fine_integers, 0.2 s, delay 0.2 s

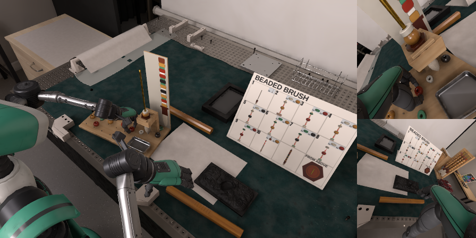R 382 -311 1033, 0 0 -100, 92 -38 0, 96, tips 15 -12 123, 21 106 124, 4 106 125, -13 107 122, -28 104 102. L 564 86 833, 0 0 -100, -99 -14 0, 11, tips 15 -28 124, 15 -64 125, 6 -44 66, -10 -40 59, -21 -40 54. Base. Camera 116 -598 1706, 52 47 -72, 66 -75 -1
38170,-31133,103298,26092,17438,-16,9600,1495,-1196,12309,2111,10565,12424,395,10618,12530,-1255,10668,12163,-2816,10435,10223,56428,8573,83317,23690,-20624,2,1137,1529,-2780,12396,1512,-6441,12531,642,-4395,6650,-967,-3984,5903,-2095,-3954,5391,0,0,0

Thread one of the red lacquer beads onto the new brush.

38163,-31131,103302,26091,17437,-16,9600,1493,-1193,12310,2112,10562,12425,394,10616,12531,-1256,10666,12164,-2816,10434,10224,56435,8602,86660,23641,-20670,4,0,1623,-3955,12099,1702,-5356,12236,646,-4495,6335,-962,-4104,5623,-2100,-4067,5173,2,10,3
